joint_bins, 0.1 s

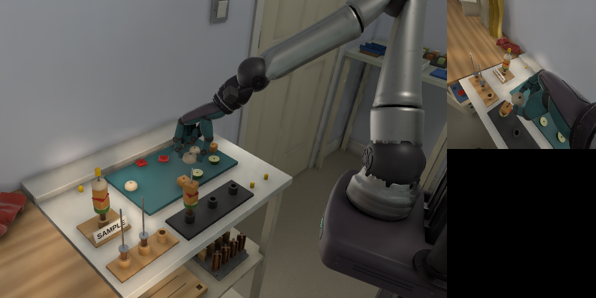R joints 66 35 78 122 -46 17 33, 487 75 202, -5 29 -95, 98 18 0, 18, tips 15 24 125, 15 68 125, 6 45 64, -10 41 58, -22 41 52. Torso joints 680. Camera 158 738 710, 29 -78 -55, -91 -40 9

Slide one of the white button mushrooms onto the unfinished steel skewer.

127 126 128 130 128 126 130 7 128 128 128 128 128 128 128 128 128 128 128 128 128 128 128 128
